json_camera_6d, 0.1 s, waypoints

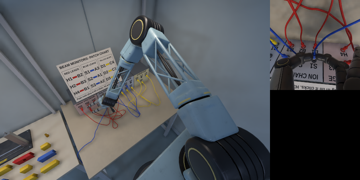R -259 99 1057, -33 12 94, -81 47 -35, 6, tips 0 -18 158, 30 123 158, 0 11 161, -30 126 155. Camera 952, 0 -67 -75
{"arm": {"position": [-0.259, 0.099, 1.057], "rotation": [0.480, 0.875, 0.058, -0.812, 0.469, -0.346], "gripper": 0.006, "thumb": [0.000, -0.018, 0.158], "index": [0.030, 0.123, 0.158], "middle": [0.000, 0.011, 0.161], "ring": [-0.030, 0.126, 0.155]}}

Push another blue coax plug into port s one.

{"arm": {"position": [-0.260, 0.099, 1.057], "rotation": [0.482, 0.874, 0.060, -0.810, 0.471, -0.350], "gripper": 0.000, "thumb": [0.000, -0.002, 0.148], "index": [0.030, 0.123, 0.159], "middle": [0.000, -0.014, 0.143], "ring": [-0.030, 0.126, 0.155]}}
